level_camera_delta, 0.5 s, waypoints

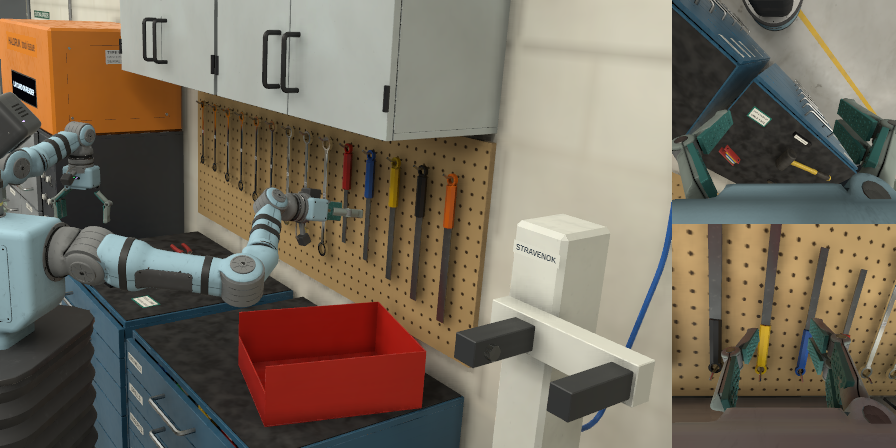R 45 473 1787, 74 21 64, -67 14 72, 64. L -648 577 1979, 0 100 0, -98 0 19, 120. Camera 857, 1 27 96, 100 -5 0

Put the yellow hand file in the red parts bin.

R568486526543522468500 L500500500
